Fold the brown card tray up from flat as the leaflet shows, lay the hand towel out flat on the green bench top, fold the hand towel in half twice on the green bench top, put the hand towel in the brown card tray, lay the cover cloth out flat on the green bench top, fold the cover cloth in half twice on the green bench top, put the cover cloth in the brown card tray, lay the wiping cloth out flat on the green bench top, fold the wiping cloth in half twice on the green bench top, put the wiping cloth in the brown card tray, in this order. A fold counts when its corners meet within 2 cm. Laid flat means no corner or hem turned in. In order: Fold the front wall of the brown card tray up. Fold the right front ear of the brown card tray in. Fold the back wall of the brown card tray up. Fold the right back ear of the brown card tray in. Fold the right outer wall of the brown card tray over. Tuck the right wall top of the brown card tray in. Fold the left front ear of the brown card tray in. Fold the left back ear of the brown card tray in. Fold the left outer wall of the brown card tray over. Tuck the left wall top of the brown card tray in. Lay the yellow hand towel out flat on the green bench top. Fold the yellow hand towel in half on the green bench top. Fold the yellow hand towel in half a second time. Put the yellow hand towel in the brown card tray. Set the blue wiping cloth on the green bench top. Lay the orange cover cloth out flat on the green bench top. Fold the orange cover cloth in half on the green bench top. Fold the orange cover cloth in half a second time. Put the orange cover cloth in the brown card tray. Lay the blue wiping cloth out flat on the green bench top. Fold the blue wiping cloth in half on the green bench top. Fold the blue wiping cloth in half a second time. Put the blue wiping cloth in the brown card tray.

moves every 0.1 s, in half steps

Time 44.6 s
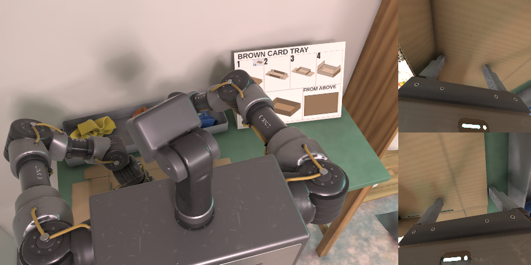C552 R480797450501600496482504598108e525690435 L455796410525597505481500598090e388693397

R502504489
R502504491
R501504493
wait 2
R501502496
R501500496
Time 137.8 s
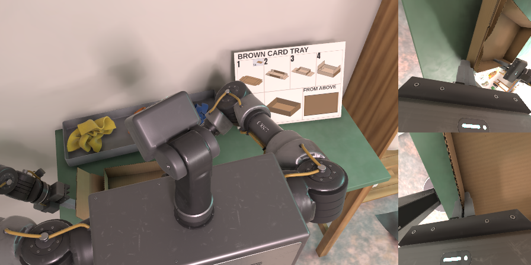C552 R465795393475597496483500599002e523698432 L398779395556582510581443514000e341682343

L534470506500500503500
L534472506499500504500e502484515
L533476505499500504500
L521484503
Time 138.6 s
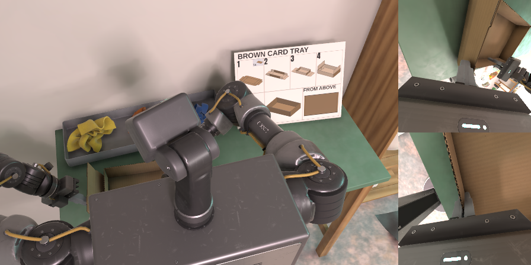C552 R465795393475597496483500599002e523698432 L406773396554584509583445514000e341679346

L530486505499500504500
L540484509499500507500
L539488507499500507500
L536492507
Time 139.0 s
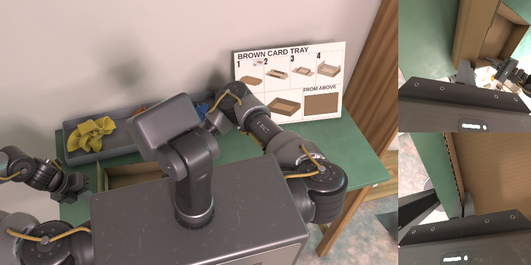C552 R465795393475597496484500599002e523698432 L413770397550586509585449515000e343678351

L530494505500500503500
L523494504500500503500
L517492504499500504514
L517496504499500504507
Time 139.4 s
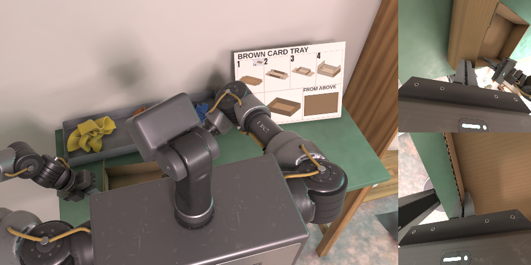C552 R465795393475597496484500599002e524698432 L417769398547588508586452515010e345678355

L520502504499500504514
L519510503499500504500
L514516502499500504526
L510518504498500506500e515502526
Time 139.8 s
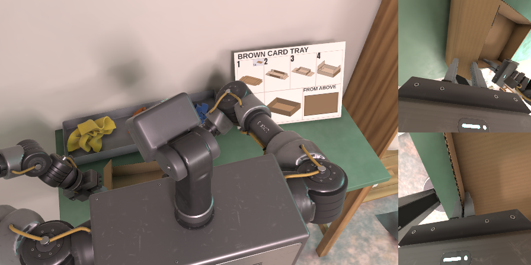C552 R465795393475597496484500599002e524698432 L421771399545589508588455515030e347678359

L509518502498500509513
L504522501
L506522502500500506512
L502524501500500506500
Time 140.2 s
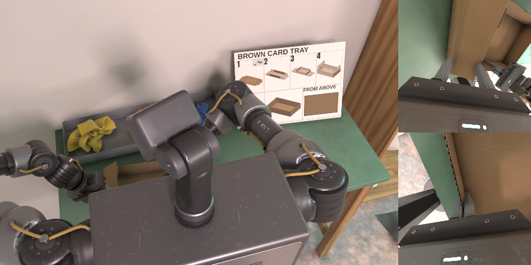C552 R466795393475597496484500599002e524698432 L422775399540591507590459515055e349679363

L503522503499500504506
L500524500498500506500
L499524502499500507500
L497524500
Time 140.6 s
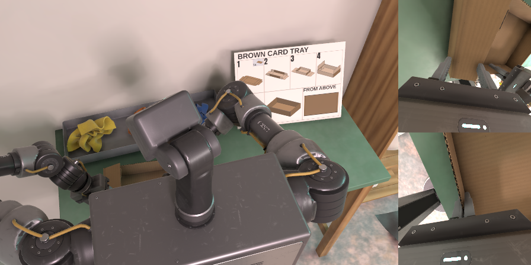C552 R465795393475597496484500599002e524698432 L422779399537593507591462515061e351682366

L498522499498500506492
L501518498498500506500
L504518501499500507490
L502518501499500507500
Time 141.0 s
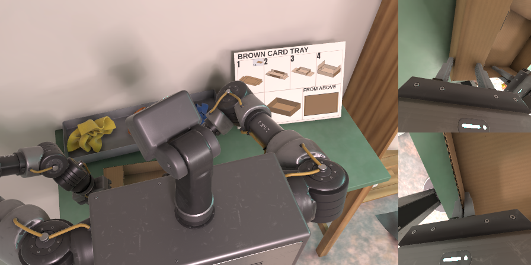C552 R465795393475597496484500599002e524698432 L422782399534594506592465516051e353683369

L503518500498500509496
L500518500499500510500
L500518500499500510495
L500518500498500511500e520502528
